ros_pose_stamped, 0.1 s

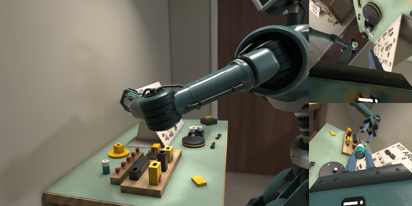R 454 -66 946, -3 99 -16, 69 13 71, 25. L 462 96 953, -11 -92 -37, 87 9 -48, 50. Base. Camera -75 899 1164, 59 -79 -18, -81 -59 -5
right_pose: {position: {x: 0.4540, y: -0.0658, z: 0.9455}, orientation: {x: -0.274, y: -0.711, z: -0.598, w: 0.248}}
right_gripper: {position: 0.0245}
left_pose: {position: {x: 0.4621, y: 0.0959, z: 0.9530}, orientation: {x: 0.447, y: 0.695, z: -0.507, w: 0.246}}
left_gripper: {position: 0.0497}
base: {forward: 0.0000, left: 0.0000, turn_left: 0.000}

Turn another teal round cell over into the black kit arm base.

right_pose: {position: {x: 0.4560, y: -0.0762, z: 0.9394}, orientation: {x: -0.275, y: -0.765, z: -0.539, w: 0.223}}
right_gripper: {position: 0.0003}
left_pose: {position: {x: 0.4762, y: 0.1314, z: 0.9456}, orientation: {x: 0.460, y: 0.736, z: -0.447, w: 0.218}}
